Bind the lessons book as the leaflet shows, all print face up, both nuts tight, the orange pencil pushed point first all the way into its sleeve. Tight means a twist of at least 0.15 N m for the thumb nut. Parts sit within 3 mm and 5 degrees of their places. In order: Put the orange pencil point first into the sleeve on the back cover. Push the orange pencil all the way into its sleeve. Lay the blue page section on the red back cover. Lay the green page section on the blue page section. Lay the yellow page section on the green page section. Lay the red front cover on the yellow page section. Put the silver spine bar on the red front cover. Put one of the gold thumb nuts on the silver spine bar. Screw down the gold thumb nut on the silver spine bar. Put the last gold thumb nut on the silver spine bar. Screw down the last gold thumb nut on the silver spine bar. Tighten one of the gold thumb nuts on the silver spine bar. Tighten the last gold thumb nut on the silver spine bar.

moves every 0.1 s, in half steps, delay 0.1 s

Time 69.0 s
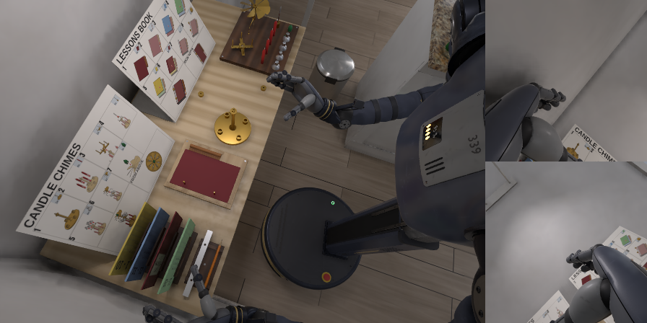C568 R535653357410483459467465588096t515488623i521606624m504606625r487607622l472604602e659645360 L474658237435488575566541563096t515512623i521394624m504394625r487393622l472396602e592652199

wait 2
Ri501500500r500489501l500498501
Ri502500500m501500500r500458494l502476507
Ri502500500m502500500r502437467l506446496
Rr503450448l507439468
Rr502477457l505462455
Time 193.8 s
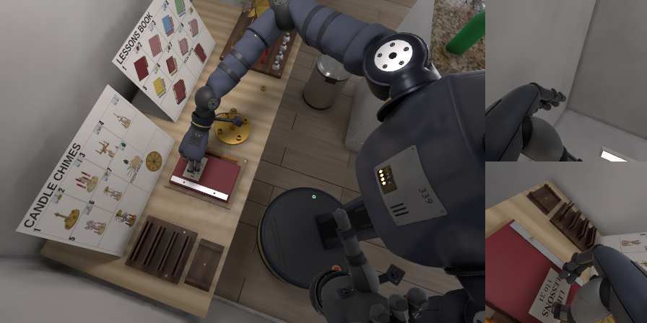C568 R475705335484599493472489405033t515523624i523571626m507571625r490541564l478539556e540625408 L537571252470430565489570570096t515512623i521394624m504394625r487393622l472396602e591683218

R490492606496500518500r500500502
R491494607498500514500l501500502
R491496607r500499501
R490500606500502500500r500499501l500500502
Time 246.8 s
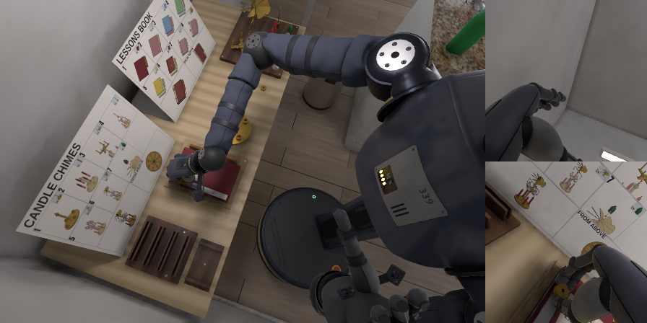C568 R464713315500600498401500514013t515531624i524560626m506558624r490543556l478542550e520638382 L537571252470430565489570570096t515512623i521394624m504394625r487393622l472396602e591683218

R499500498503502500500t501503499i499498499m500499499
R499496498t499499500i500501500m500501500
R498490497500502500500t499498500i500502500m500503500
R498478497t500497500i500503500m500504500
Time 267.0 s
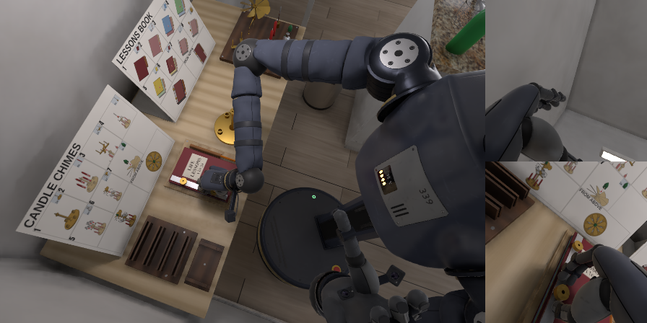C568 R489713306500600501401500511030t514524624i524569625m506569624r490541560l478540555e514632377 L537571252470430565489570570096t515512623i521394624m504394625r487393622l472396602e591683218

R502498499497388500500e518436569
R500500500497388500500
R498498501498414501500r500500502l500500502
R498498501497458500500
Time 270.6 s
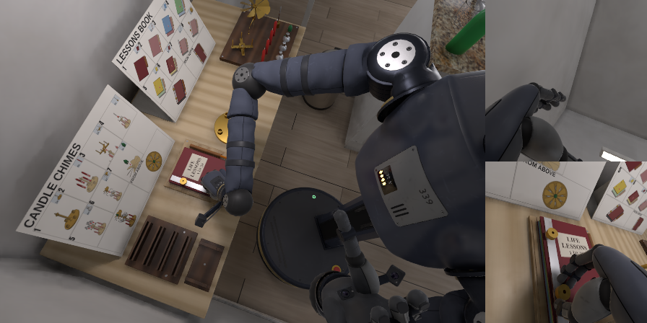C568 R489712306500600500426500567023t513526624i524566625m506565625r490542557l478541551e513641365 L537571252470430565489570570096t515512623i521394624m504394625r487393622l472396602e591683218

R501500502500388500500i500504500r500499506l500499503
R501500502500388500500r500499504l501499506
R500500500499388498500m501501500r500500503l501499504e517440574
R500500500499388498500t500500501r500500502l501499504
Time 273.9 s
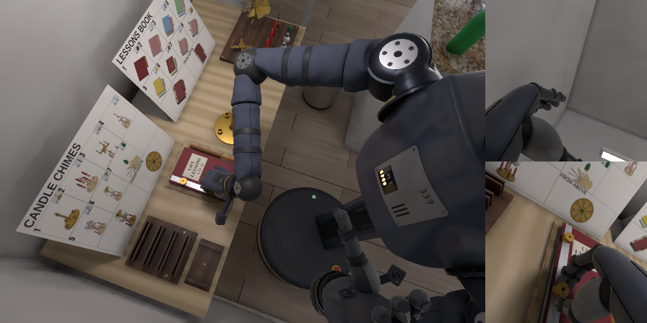C568 R490713306500600499428501569014t513532623i524562624m506560623r490542556l478542551e514642365 L537571252470430565489570570096t515512623i521394624m504394625r487393622l472396602e591683218

R494498499503614500500t507518494r500501500e507546431
R494498499503588500500t504509497i499497499m500498499
R494500502501544502500t501500500i500499500m500499500r500499500
R494500502500488500500t500498500i500501500m500501500r500499500
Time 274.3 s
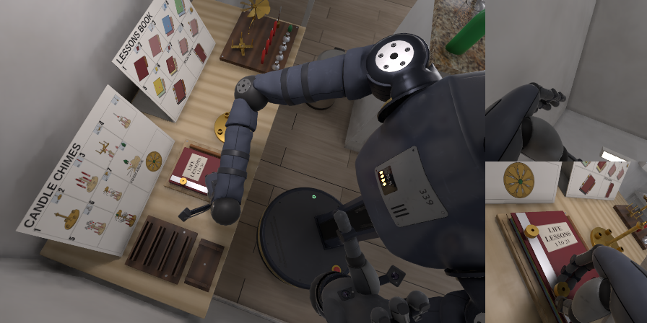C568 R490713305500600500479500598015t512531623i523563625m505561624r490542556l478542551e515649355 L537571252470430565489570570096t515512623i521394624m504394625r487393622l472396602e591683218

R494500502500434500500t500498500i500503500m500502500e487468534
R496498501498400501500t500497500i500504500m500504500
R498498501500390500500t501495500i500505500m500505500r500499502l500499501
R501500502500388500500t502495500m501505501r500499504l500499503e498446573
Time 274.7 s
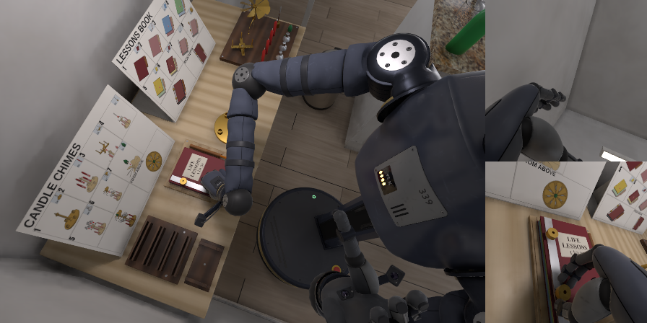C568 R488713305500600500426500567024t512527624i524566625m505565624r490541556l478541551e514641365 L537571252470430565489570570096t515512623i521394624m504394625r487393622l472396602e591683218

R504500502500388500500t502497500m501504501l501497504
R503498500500388500500i500502501r500500506l501499505e510440579
R500498500500388500500t501500501m500502501
R500498500497388500500r500500504l500500503e519438568
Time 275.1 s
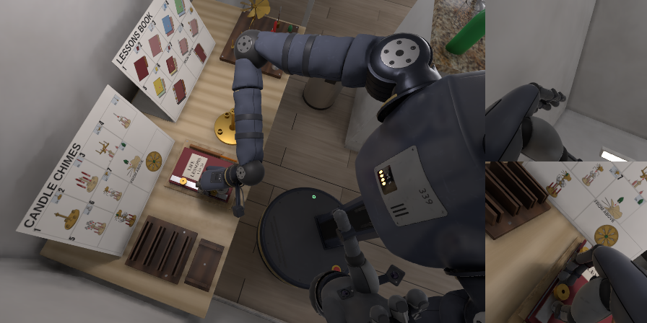C568 R489713306500600501400500490031t514524624i524570625m506569625r490540563l479539556e515629381 L537571252470430565489570570096t515512623i521394624m504394625r487393622l472396602e591684218

R501500502497388500500
R500498503497414500500r500500502l500500502
R498498501497458500500
hold
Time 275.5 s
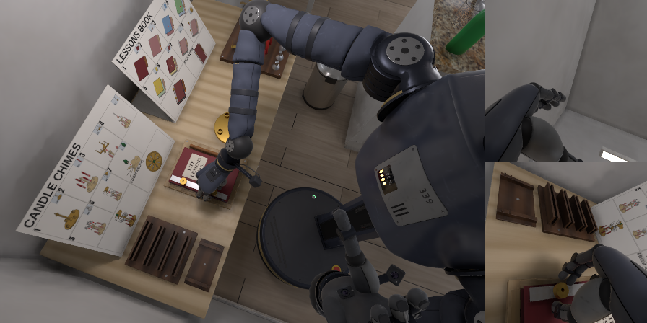C568 R489712306500600500423500436031t514524625i524570626m506570625r490540565l478539559e517619388 L537571252470430565489570570096t515512623i521394624m504394625r487393622l472396602e591683218

R499500498500498500500
Rt501510500i500491500m500491500
R502500499t501504499i500498499m500498499
Rt501511497i500495498m500495498r500500499l501500499
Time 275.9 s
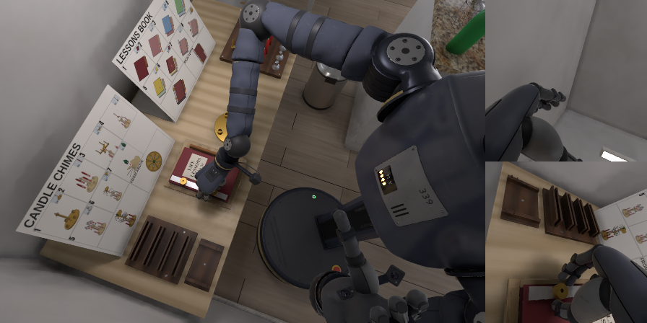C568 R489713306500600500424500435021t515529625i524565625m506565625r490540566l478539559e517619388 L537571252470430565489570570096t515512623i521394624m504394625r487393622l472396602e591683218

Rt500500499i500495500m500495500r500500501l501500501
R499500498t500498501i500498501m500497501
Rt500497501i500501501m500497501r500500501
Rt500504499i500499499m500499499r500500499
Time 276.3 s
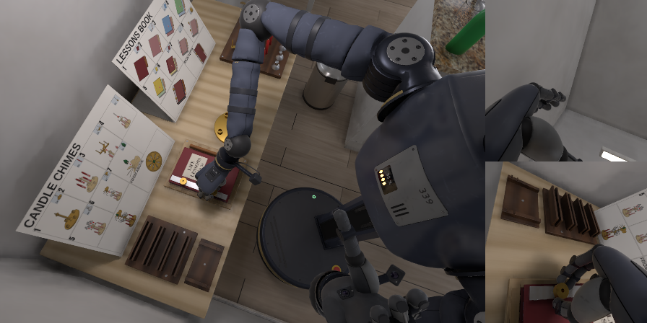C568 R489713306500600500424500435020t515528625i524563626m506562625r490540567l479539560e517619388 L537571252470430565489570570096t515512623i521394624m504394625r487393622l472396602e591683218

Rt501513497i499493498m500495498r500500497l500500498
Rt502520494i499490497m500492496l500500497
Rt502520494i499491498m500492497r500500497
Ri498491497r500500497l501500497
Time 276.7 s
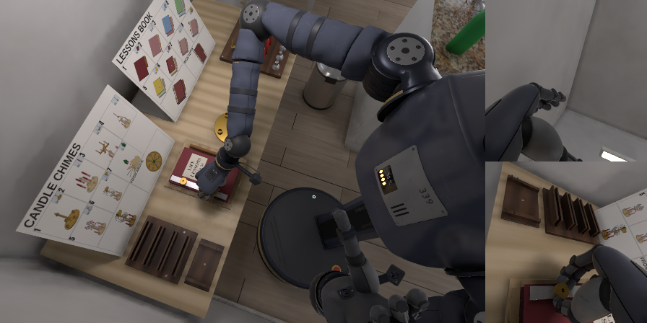C568 R489713306500600500424500435014t515531624i524561625m507559624r490540563l479539557e517619388 L537571252470430565489570570096t515512623i521394624m504394625r487393622l472396602e591683218

Rr500500497
Ri498491497r500500497l501501498
R499500498500526500500r500500497l500500498e498512494
R499500498500570500500
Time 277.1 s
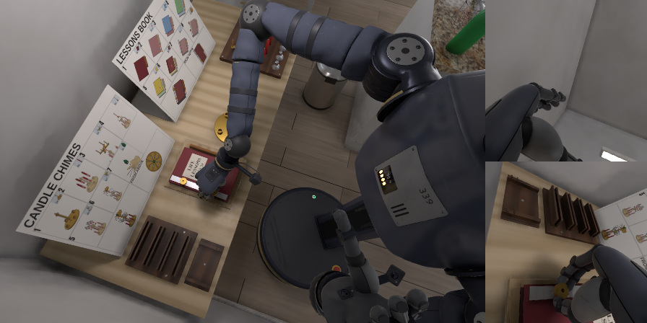C568 R489713306500600500419500441014t514531624i523561625m507558624r490540560l479540554e517620388 L537571252470430565489570570096t515512623i521394624m504394625r487393622l472396602e591683218

R499500498500600500500r500501497l500500498e492558461
R499500498500612500500
R499500498501614502500e482560427
R499500498501612502500t505520493r499501499l500501499
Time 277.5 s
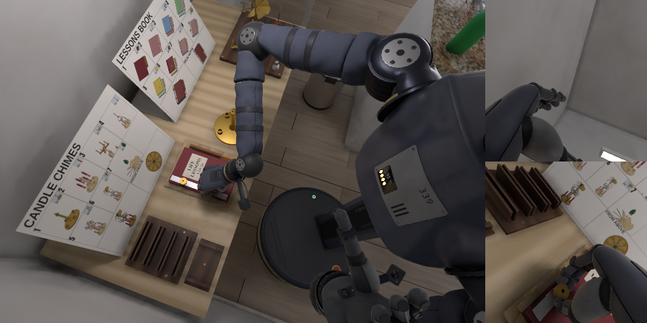C568 R489713306500600499401500514013t513531624i523560625m507558624r490541557l479540552e515633377 L537571252470430565489570570096t515512623i521394624m504394625r487393622l472396602e591683219

R499500498503612500500e489556419
R499500498502614499500
R496500498500614500500r500501499l500501499e502550424
R496500498500614500500
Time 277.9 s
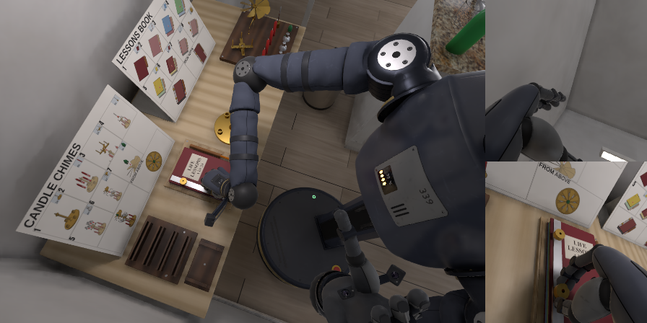C568 R489713306500600499444501583013t513531624i523560625m507559624r490542557l478541552e514645361 L537571252470430565489570570096t515512623i521394624m504394625r487393622l472396602e591683219

R496500498503588500500t503510498i499496499m499496499
R496500498503542500500t501500500i501500500m500499500r500499501l500499501
R497500500500486500500t501498500i500501500m500501500e494490505
R497500500498434501500t501497500i500503500m501502500
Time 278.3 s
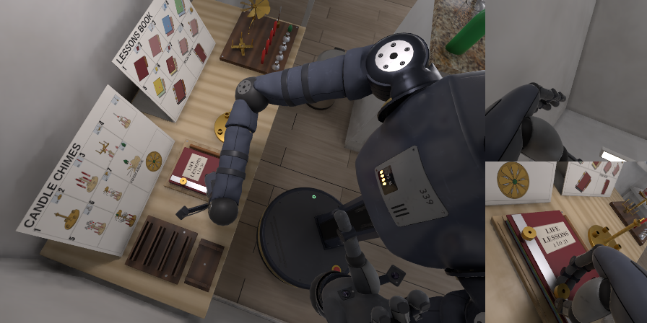C568 R489713306500600500473500596016t512529624i524561625m506560625r490541557l478541552e515648356 L537571252470430565489570570096t515512623i521394624m504394625r487393622l472396602e591683218

R497500500500400500500t501496500i499504500m500503500
R500500500500388500500t501494500i500507500m500508499r500500502l501500502e491448566
R502500499500388500500t501496500m500508500r500499504l500500503
R503498500500388500500t502498500i500504500m500506500l501499503
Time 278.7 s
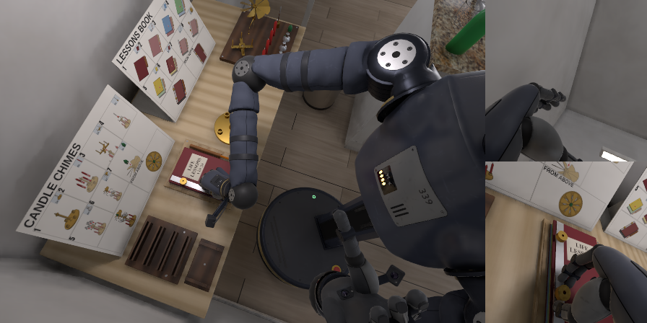C568 R489713305500600500413500550029t513523624i523568625m507568625r490541559l478541554e513639369 L537571252470430565489570570096t515512623i521394624m504394625r487393622l472396602e591683218

R502500503500388500500i500502500l500500502e513442579
R502500503499390498500r500500502l500500502
R501500502499390498500r500500502l500500502e516436567
R500500500499388498500r500500502
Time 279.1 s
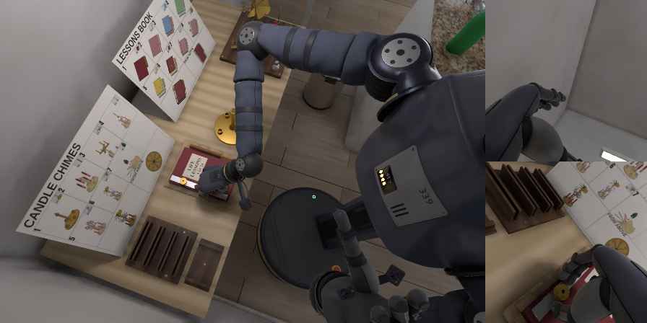C568 R489713306500600501405500470031t515523624i523570625m507570625r490540562l478540557e516626384 L537571252470430565489570570096t515512623i521394624m504394625r487393622l472396602e591683218

R498498501497412500500r500500502l500500502
R498498501497458500500r500500502
Rr500500502l501500501
Rr500500502
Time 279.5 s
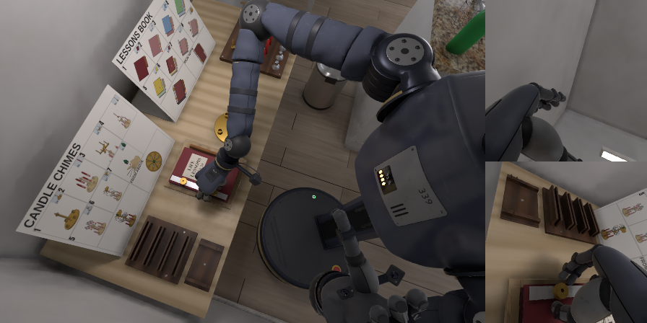C568 R489713306500600500424500435031t515523624i523570625m507570625r490540565l478540559e517620388 L537571252470430565489570570096t515512623i521394624m504394625r487393622l472396602e591684218

Rt500508500i500493500m500492500l501499501
R499500498500500500500t500511500i500489500m500489500
Rt500506500i500495500m500495500
Rt501504499i500500499r500500499
Rt501511496i499499498m499499498r500500497l500500498
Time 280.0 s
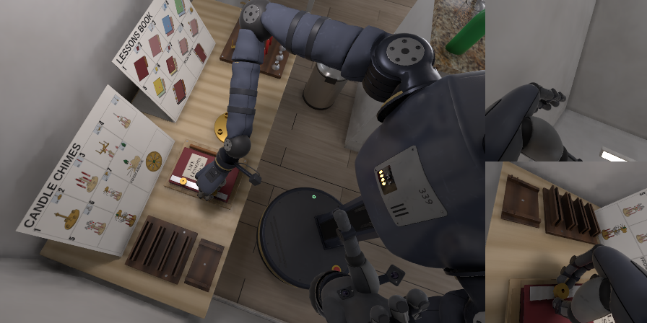C568 R489713306500600500424500435018t515529625i524562625m507562625r490540566l479539559e517620388 L537571252470430565489570570096t515512623i521394624m504394625r487393622l472396602e591684218

Rt502518494i499495498m499495497
R499500498r500500497l501500497
Rt502518494i499493498m500494498r500500497
Rr500500497l501501498
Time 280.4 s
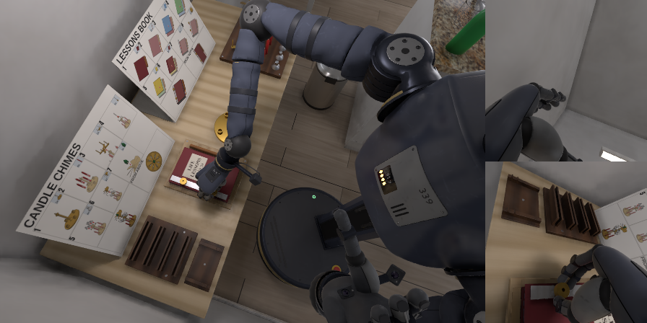C568 R489713306500600500424500435015t515531623i523562624m506561623r490540563l479539557e517620388 L537571252470430565489570570096t515512623i521394624m504394625r487393622l472396602e591684219

Ri499493498r500500497l500500498
Rr500500497l500500498
Rt501518494l500500498
Rr500501498l500501498
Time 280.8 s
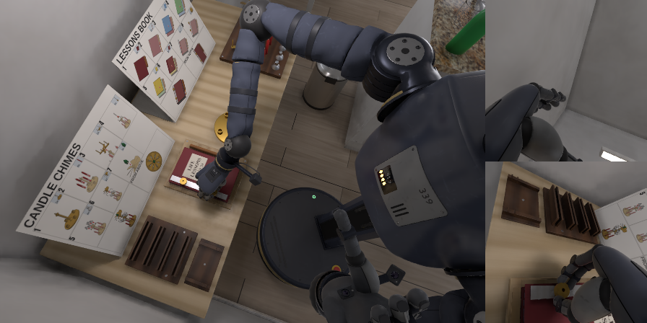C568 R489713306500600500424500435014t515531624i523561624m506560624r490540559l479540554e517620388 L537571252470430565489570570096t515512623i521394624m504394625r487393622l472396602e591684218

R498500497500524500500e498510494
R498500497500568500500
R498500497500602500500r500501499l500501498e492558461
R498500497501612502500
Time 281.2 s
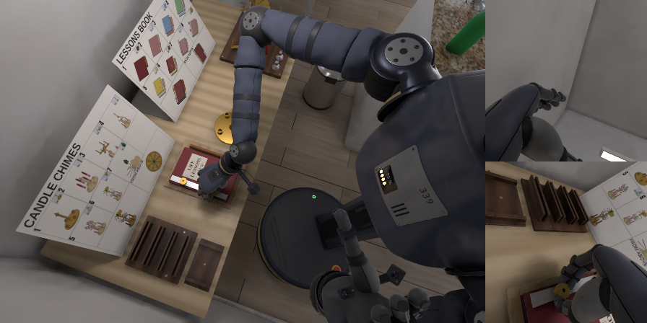C568 R489713306501600500404501473014t513531623i523561624m506560624r490541558l478541552e517627384 L537571252470430565489570570096t515512623i521394624m504394625r487393622l472396602e591683218

R496500498501614502500e482562427
R497500500501614502500t505517494r499501499
R497500500501614502500e490556418
R496500498501614502500
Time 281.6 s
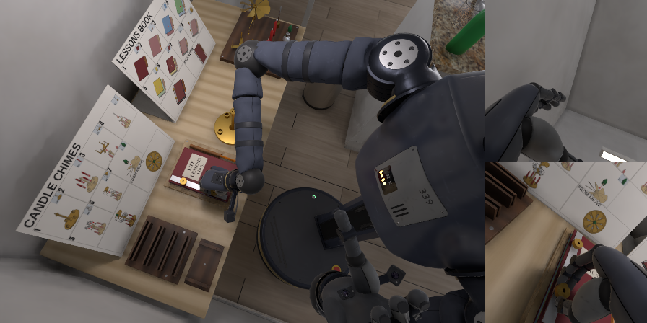C568 R489713306500600499415500553014t513532623i523561624m506560624r490542556l478541551e514639369 L537571252470430565489570570096t515512623i521394624m504394625r487393622l472396602e591683219

R496500498502614499500e502550424
R497500500502614499500
R497500500503588500500t503509498i500497499m500497499e505530449
R497498500501542502500t500499500i500499500m500499500
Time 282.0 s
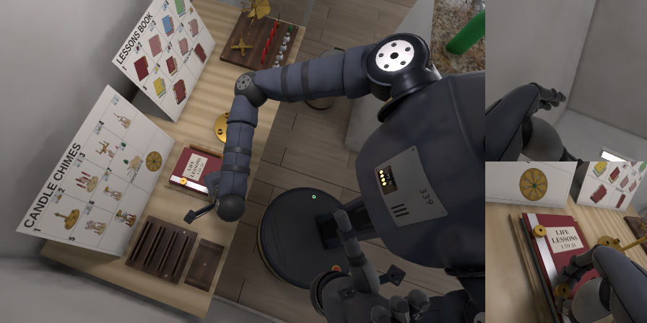C568 R489713305500600500475500597014t513532623i523561624m506561624r490542556l478541551e515649355 L537571252470430565489570570096t515512623i521394624m504394625r487393622l472396602e591684219

R497498500500486500500t500498500i500501500m500501500
R498498501500434500500t500497500i500503500m500502500
R498498501500400500500t500496500i500504500m500504500e488456555
R500500500500390500500
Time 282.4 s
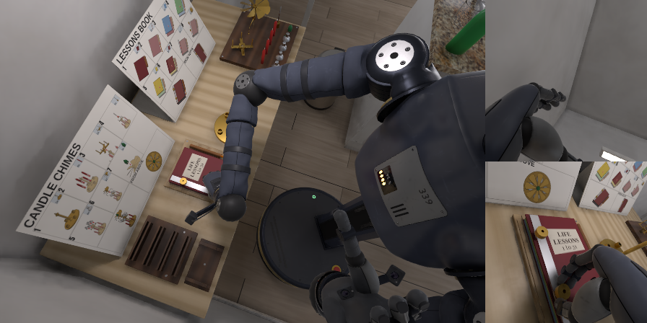C568 R489713305500600500441500581021t513528623i524564624m506564624r490542556l478541551e514644361 L537571252470430565489570570096t515512623i521394624m504394625r487393622l472396602e591684218

R501500502500388500500t500497500e498446573
R503500500500388500500t500499500
R503500500499388498500t501498500i500502500m500503500r500500503l500500503e512442578
R503502500499388498500t502498501i500503501m501503501r500499504l500499503
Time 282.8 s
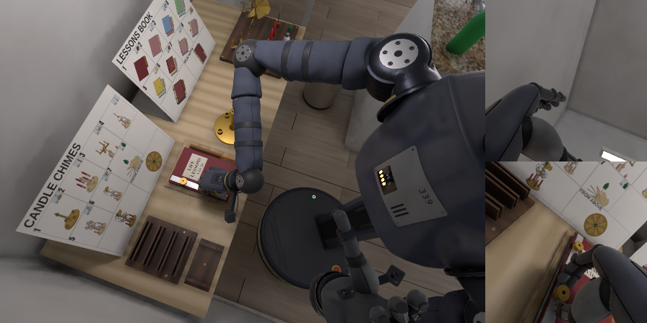C568 R489713305500600501401500511025t513526623i524566624m506566624r490542557l478541551e514633377 L537571252470430565489570570096t515512623i521394624m504394625r487393622l472396602e591683218

R500500500499388498500i500503501m501503501r500498507l501498506e516436567
R500500500497388500500i500502501r500499505l500499503
R498498501497414500500t501500500i500501500m500501500r500499505e505446531
R500498503497458500500i500501500r500500502l500500502
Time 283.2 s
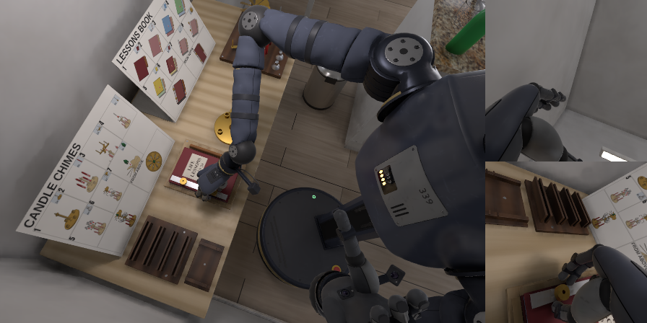C568 R489713305500600501421500439030t514524624i524569625m507569625r490540564l478540556e517620387 L537571252470430565489570570096t515512623i521394624m504394625r487393622l472396602e591683218

Rr500500502
hold
R500500500500500500500t500508500i500492500m500492500l501499502
Rt500502500i500499500m500499500
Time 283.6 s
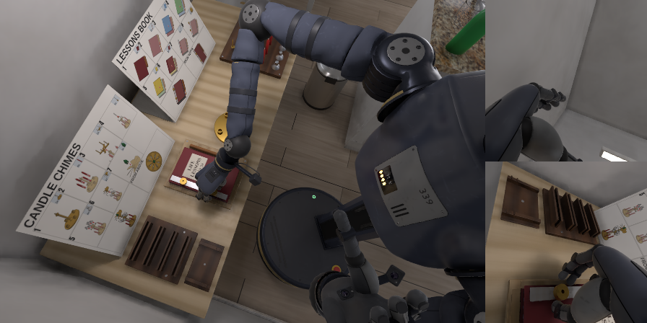C568 R489713305500600500424500435027t515525624i524568625m506568625r490540566l478539558e517619388 L537571252470430565489570570096t515512623i521394624m504394625r487393622l472396602e591683218

R500502500t501508499i500496499m500497499r500500499l501500500
Rt500499500i500495500m500495500r501500500l500500501
Ri500496500m500496500r501500500
Ri500496500m500496500r500500501l500500501
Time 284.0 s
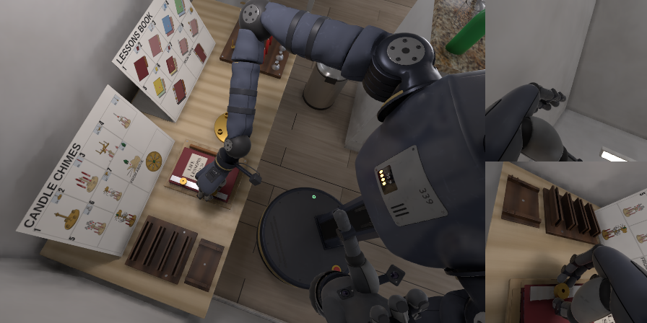C568 R489713305500600500424500435020t515527624i524562625m506562625r491540566l479539560e517619388 L537571252470430565489570570096t515512623i521394624m504394625r487393622l472396602e591683218

R499500498t500503500i500499500m500499500r499500500
Rt501511498i499496499m500496499r499500498l500501498
Rt502518495i499493498m499493497r500500497l501500497
Rt502520494i499492497m499493497r500500497l501500497
Rt502520494i499491497m500492497r500500497l501501497
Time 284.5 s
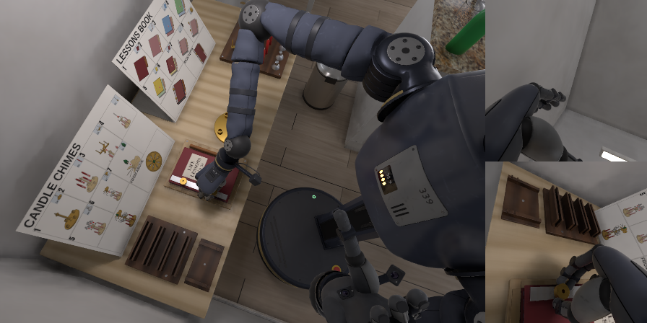C568 R489713305500600500424500435015t515529624i523560625m506560624r490540564l479539558e517619388 L537571252470430565489570570096t515512623i521394624m504394625r487393622l472396602e591683218

R499500498m500492497r500500497l501500497
Rr500500497l500500498
Rr500500497l500500498
Rr500501497l500500498
